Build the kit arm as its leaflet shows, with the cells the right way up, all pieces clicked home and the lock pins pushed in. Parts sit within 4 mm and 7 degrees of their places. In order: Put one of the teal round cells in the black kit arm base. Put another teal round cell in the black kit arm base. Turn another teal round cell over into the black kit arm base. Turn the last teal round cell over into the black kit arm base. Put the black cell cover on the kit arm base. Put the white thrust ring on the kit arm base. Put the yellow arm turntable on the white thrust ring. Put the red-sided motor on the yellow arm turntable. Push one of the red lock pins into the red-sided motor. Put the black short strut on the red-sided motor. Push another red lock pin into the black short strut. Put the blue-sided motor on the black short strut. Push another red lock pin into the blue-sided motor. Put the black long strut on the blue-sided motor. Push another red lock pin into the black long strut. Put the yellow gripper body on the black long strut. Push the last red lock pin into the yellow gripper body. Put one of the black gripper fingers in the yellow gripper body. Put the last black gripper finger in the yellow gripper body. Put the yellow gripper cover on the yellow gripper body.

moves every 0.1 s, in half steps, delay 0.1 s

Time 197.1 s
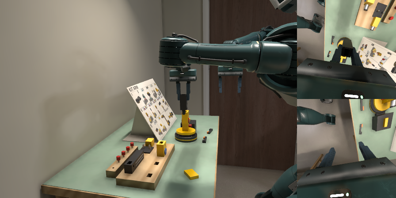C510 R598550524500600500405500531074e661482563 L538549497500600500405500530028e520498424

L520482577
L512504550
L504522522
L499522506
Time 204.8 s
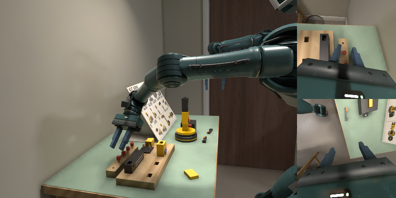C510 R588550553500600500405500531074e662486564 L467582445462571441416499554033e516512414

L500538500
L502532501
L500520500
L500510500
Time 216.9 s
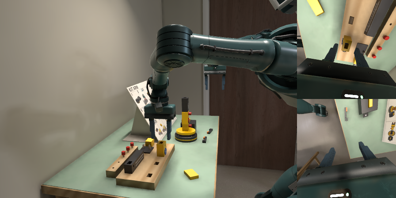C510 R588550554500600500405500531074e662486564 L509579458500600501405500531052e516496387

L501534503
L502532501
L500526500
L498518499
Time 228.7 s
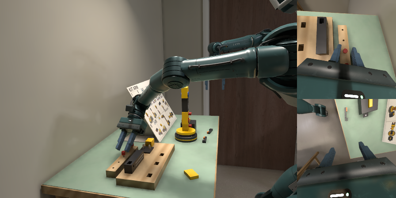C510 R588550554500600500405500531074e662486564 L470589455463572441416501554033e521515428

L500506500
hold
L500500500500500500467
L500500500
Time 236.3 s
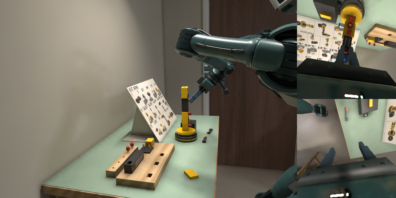C510 R588550554500600500405500531074e662486564 L547555512433571522469500405014e535492448

hold
hold
hold
hold
L513500498
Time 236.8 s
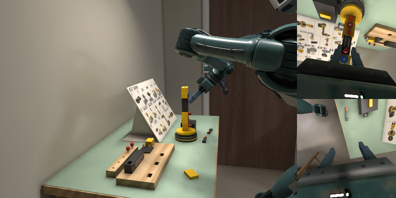C510 R588550554500600500405500531074e662486564 L547555512433571522469500405030e535492447

L525500491
L533502481498504499500e504492502
L530506470495510497522
L507510458491518495500
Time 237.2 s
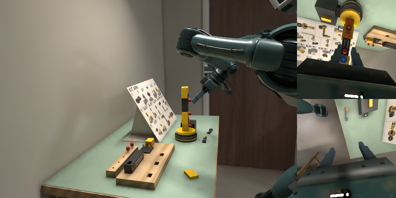C510 R588550554500600500405500531074e662486564 L551555510434571522468500405030e536491448

L480514448486526492500
L465518443484530491500
L462520441484532491500e448490415
L462520439482532491500e456490413
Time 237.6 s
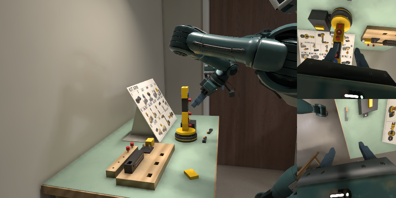C510 R588550554500600500405500531074e662486564 L549558499441577527452494413052e528490437

L464518440482532491500e461494408
L462518441484532491500e467494405
L459518441483532493500e472498403
L458520443481532492500e479502405
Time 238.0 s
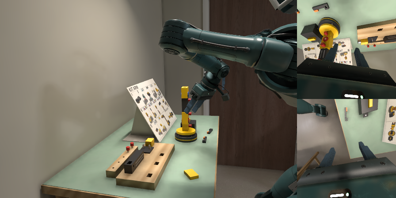C510 R588550554500600500405500531074e662486564 L541562486454583530431488428052e519488417

L457520445482532491500e486502404
L454518450484530491500
L452518454483530493500
L449518456481532492500
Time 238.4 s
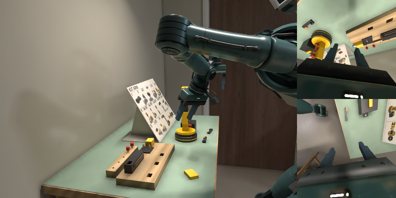C510 R588550553500600500405500531074e662486564 L531566474466590529415485449052e516489397

L446518457482534491500
L444518461484532491500
L440518463483532493500
L437518469483532493500e504502480
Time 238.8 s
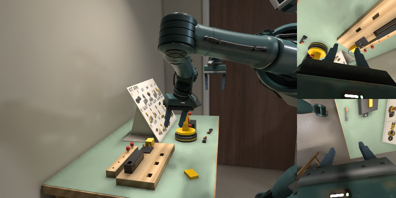C510 R588550553500600500405500531074e662486564 L520570465479595524405486473052e517491383

L435518469481534492500e500514487
L434516471481534492500e497528489
L435518469484532491500e496524500
L433518468484532491500
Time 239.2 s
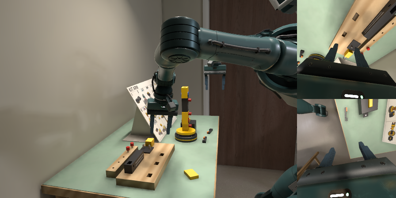C510 R588550554500600500405500531074e662486564 L506574458490598515401490498052e517494379

L434518471483532493500
L437520473483532493500
L447524476487528495500
L466532484492516498500
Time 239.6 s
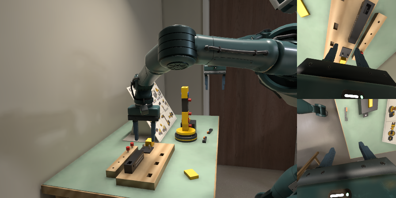C510 R588550554500600500405500531074e662486564 L492578452499600505403498523052e516498382

L484536491496508500500
L495524497
hold
L500500500500500500500
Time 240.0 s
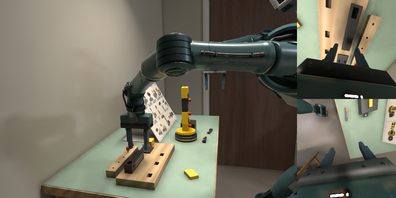C510 R588550554500600500405500531074e662486564 L487584449500600501405500531052e515501385

hold
hold
L502512501
L502524501499500502500
L500532500
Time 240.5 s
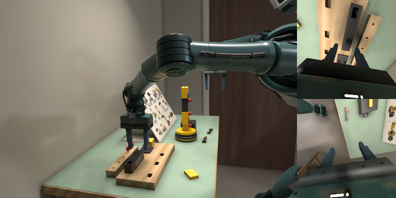C510 R588550554500600500405500531074e662486564 L487585449500600501405500531052e515502385

L499532502e498510512
L500526500e499504511
L500518500
hold
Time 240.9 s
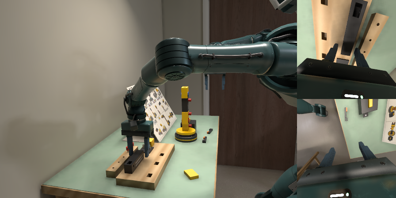C510 R588550554500600500405500531074e662486564 L487592449500600500405500531052e515504388

hold
L500500500500500500460
L500500500500500500460
L500500500500500500460
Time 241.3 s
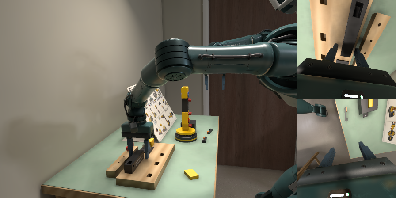C510 R588550554500600500405500531074e662486564 L487593449500600500405499531049e515504388

L500500500500500500460
hold
hold
hold
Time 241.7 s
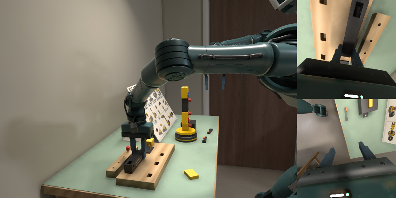C510 R588550554500600500405500531074e662486564 L487593449500600500405499531027e515504388

hold
L500490500
L500478500
L500464500
L501454503
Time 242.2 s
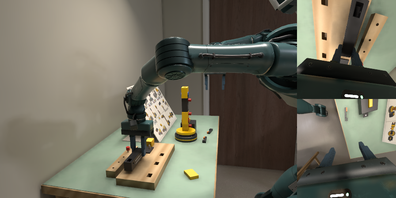C510 R588550554500600500405500531074e662486564 L487590449500600500405499531027e515503387

L506446510
L515442522
L529438543
L539434562e502464535
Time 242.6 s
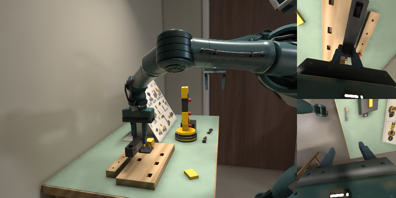C510 R588550553500600500405500531074e662486564 L489578453499600501405499531027e515499386

L544434569e502462547
L544434569e505464550
L544434569e507468551
L544432571e510468553
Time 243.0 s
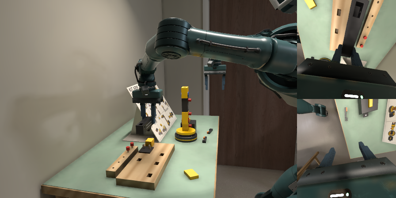C510 R588551554500600500405500531074e662486564 L499564468499600500405499531027e516491395

L547432573e513468557
L547436573e516470559
L547440573e520472561
L549442574e523474567
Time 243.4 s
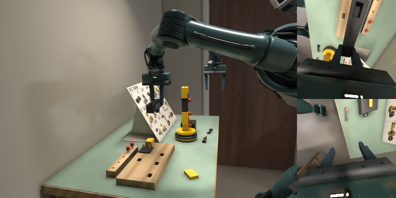C510 R588550554500600500405500531074e662486564 L509549483500600500405500531027e518484407

L550444577e528476570
L551446578e534480573
L550448579e539482575
L550450579e543486576
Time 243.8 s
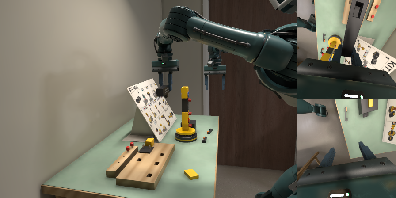C510 R588551554500600500405500531074e662486564 L520537500500600500405500531027e524479423

L552452580e550490577
L552454580e558494579
L549462574e560500573
L541474563e558506565
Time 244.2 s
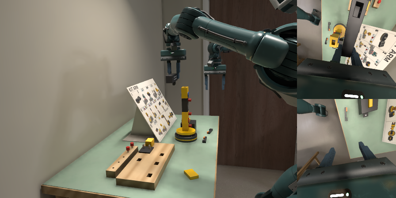C510 R588550554500600500405500531074e662486564 L531527517500600500405500531027e535477440

L527498542e537512540
L512520520e513512518
L502520505501500498500
hold
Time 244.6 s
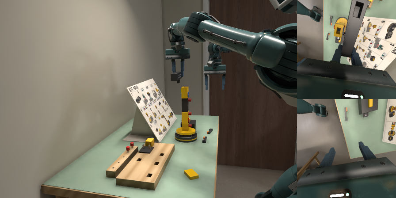C510 R588550554500600500405500531074e662486564 L536527525500600500405500531027e544479450

hold
hold
L505500491
L511502479
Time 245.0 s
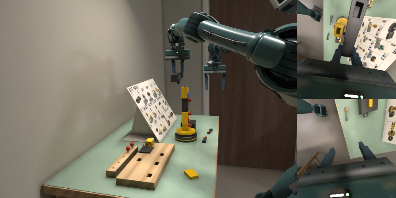C510 R588550554500600500405500531074e662486564 L536528525501600500405500531027e543479450

L522504464500502500500
L526506455
L523506458500502500500
L515504472
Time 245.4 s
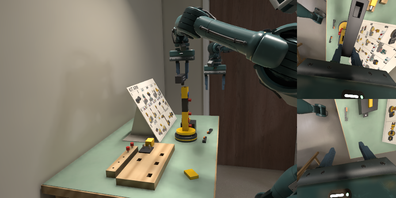C510 R588550553500600500405500531074e662486564 L541529517500600501405500532027e537476443

L508504486
L502508496
L500512500e501498498
L500512500
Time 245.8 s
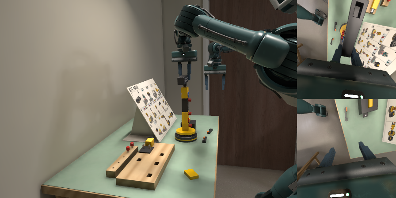C510 R588550554500600500405500531074e662486564 L542530514500600501405500532027e535475439

L500510500
L500508500
hold
hold
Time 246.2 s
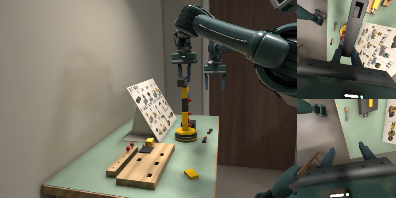C510 R588550554500600500405500531074e662486564 L542532514500600500405500532027e535476439

L502500501
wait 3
L500508500
L500516500
L502522501
L502522501
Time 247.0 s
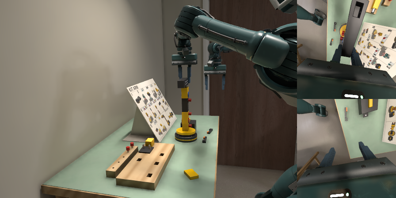C510 R588550553500600500405500531074e662486564 L542534514500600500405500532027e535476439

L502520501
L502522501
L499526502
L499528502
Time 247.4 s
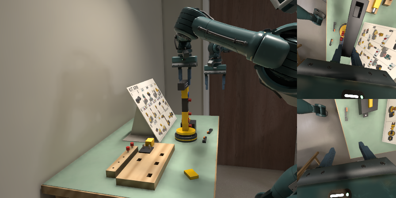C510 R588550553500600500405500531074e662486564 L542536514499600501405499532027e534477439

hold
L502526501
L502520501
L501512503
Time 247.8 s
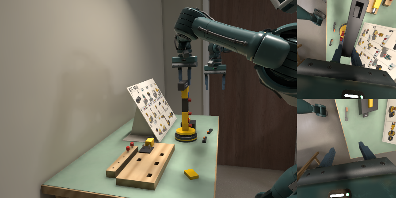C510 R588550553500600500405500531074e662486564 L542536514499600500405499532027e534478439

L501506503
L502498501
hold
hold
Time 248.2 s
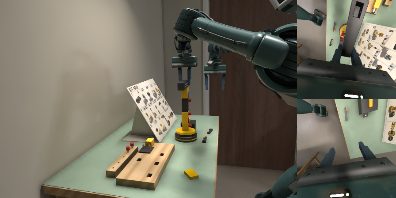C510 R588550554500600500405500531074e662486564 L542536514500600500405500532027e534478439

hold
L502498501501500498519
hold
hold
hold
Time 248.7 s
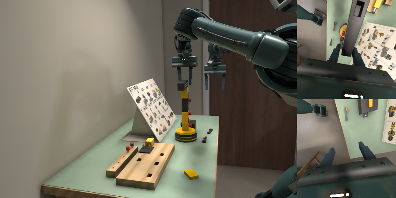C510 R588550554500600500405500531074e662486564 L542536514500600501405500532041e534478439

hold
hold
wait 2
L500486500
L498470499e508482498
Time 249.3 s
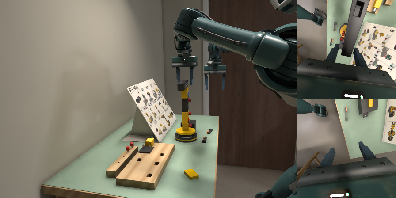C510 R588550554500600500405500531074e662486564 L542536514501600501405500532046e534478439

L496454500502502501500e511476497
L487444502501502503487e513478498
L458458502501504507500e507488499
L424480502500508513500
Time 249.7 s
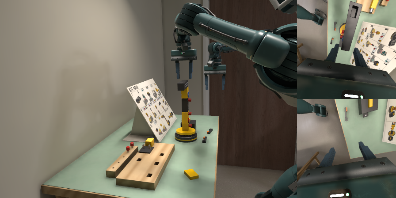C510 R588550553500600500405500531074e662486564 L541527514500600501406499533042e536474439

L405504494498512517500
L403520486496512516500
L410532474491512516500
L419542465485514515500e488514493
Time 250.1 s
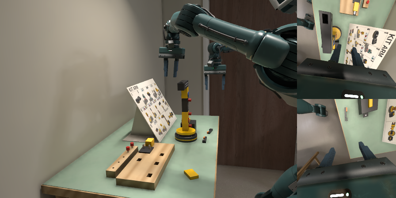C510 R588550554500600500405500531074e662486564 L522526513489599500409490540033e534475438

L427552454481514515500
L435560444478512515500
L440568438475512516500
L442570435474512515500e483520486
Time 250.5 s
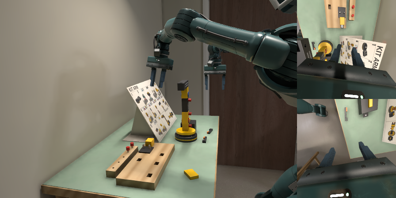C510 R588550554500600500405500531074e662486564 L506537503478597488415487551033e531480436

L444570436475512514500e484520487
L442570435475512514500e483526489
L442572435473514513500
L444570436473514513500e480544487
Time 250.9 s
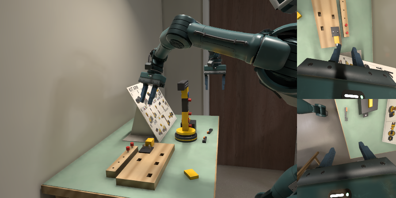C510 R588550554500600500405500531074e662486564 L493553489466590473422489561033e527485433

L443570433473512513500e477556483
L444568436475512514500e479560484
L446568439476512515500e481564485
L455564449480510512500e487558491
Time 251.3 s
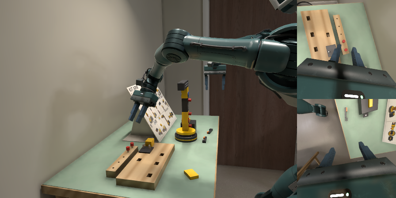C510 R588551553500600500405500531074e662486564 L481568475455579459429495570033e522496429

L471558466486506509500e493554496
L485548485494504503500e496544498
L496528495e499528497
Le499508502
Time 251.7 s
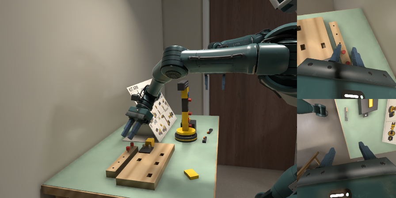C510 R588551554500600500405500531074e662486564 L474581467448572454433499574033e521508428

hold
hold
L500512500
L501526498
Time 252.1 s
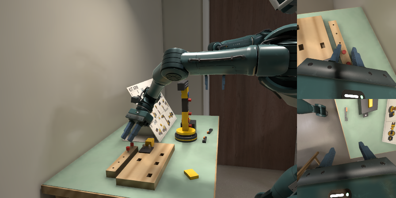C510 R588550554500600500405500531074e662486564 L474582467448572454433499574033e521509428

L501534498
L500532500498500499500
L500526500
L500518500
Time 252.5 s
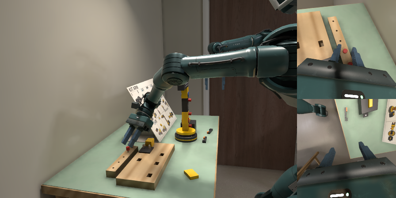C510 R588550554500600500405500531074e662486564 L474588467448572453433500574033e521513429

L500508500
hold
L500500500500500500467
hold
